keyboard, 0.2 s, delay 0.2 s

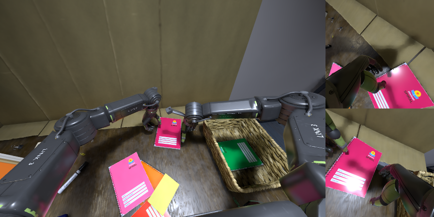R 116 553 337, -10 94 -32, 28 34 90, 80, tips 15 0 124, 21 94 126, 4 94 126, -12 95 122, -27 93 108. L -38 559 411, 50 86 -3, 86 -50 -5, 30, tips 15 -25 124, 21 -69 125, 4 -70 125, -12 -70 122, -27 -72 109. Base. Head -8 46. Camera 1357, 0 72 69, 100 0 0

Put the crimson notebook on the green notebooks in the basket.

R> a3 f7 x1 L> d7 f7
